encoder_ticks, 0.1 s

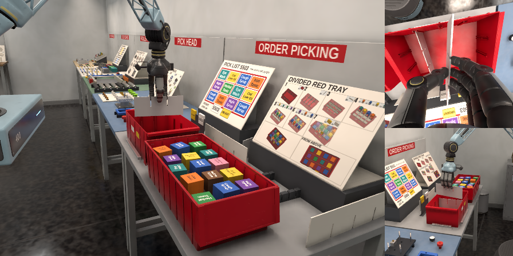R joints -31 39 16 94 -10 43 -35, 589 512 240, 2 10 -99, 7 99 10, 0, tips 0 -11 175, 30 10 178, 0 10 178, -30 10 178. Torso joints 628. Base. Camera 380 -726 508, 27 91 -31, 96 -28 2
1692,2494,2234,3119,1932,2542,1650,0,0,-11,175,30,10,178,0,10,178,-30,10,178,628,0,0,2048

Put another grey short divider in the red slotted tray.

1695,2507,2237,3116,1932,2534,1642,0,0,12,163,30,-2,172,0,-2,172,-30,-2,172,628,0,0,2048
